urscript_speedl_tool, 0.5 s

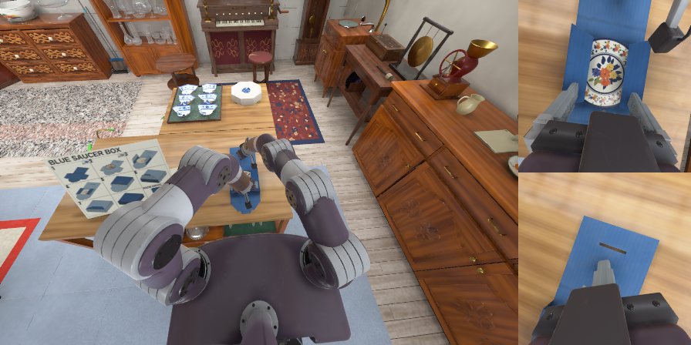R -93 778 631, -29 87 41, 81 0 58, 0. L -71 755 418, -3 90 44, 100 0 9, 94. Base. Camera 799, 0 83 55, 100 0 0

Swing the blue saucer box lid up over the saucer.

speedl(in_tool([-0.006, 0.002, 0.009, 0.00, 0.00, 0.00]), a=5) # right
rq_move(255) # right
speedl(in_tool([0.000, 0.000, -0.001, 0.00, 0.00, 0.00]), a=5) # left
rq_move(1) # left
set_base([0.000, 0.000, 0.000])
